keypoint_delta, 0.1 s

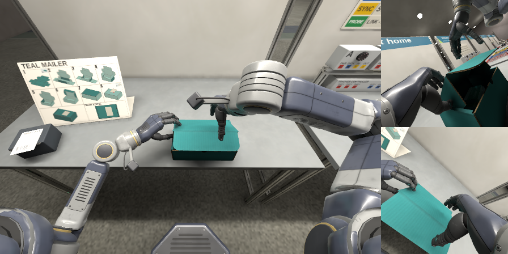R 87 335 307, 0 100 1, -9 -1 100, 90, tips 15 -5 125, 21 100 125, 4 99 125, -13 99 121, -28 99 105. L -62 417 352, 67 62 41, -45 78 -43, 40, tips 15 -19 124, 22 -75 125, 4 -75 125, -13 -75 122, -27 -77 109. Base. Head 0 49. Camera 1400, 0 75 66, 100 0 0

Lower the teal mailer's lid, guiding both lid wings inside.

R481520498489498502508501494t500501500i500500500m500500500r500500500l500499500 L500500500501497502497504498t500500500i500501500m500501500r500500500 B500500500 E500500
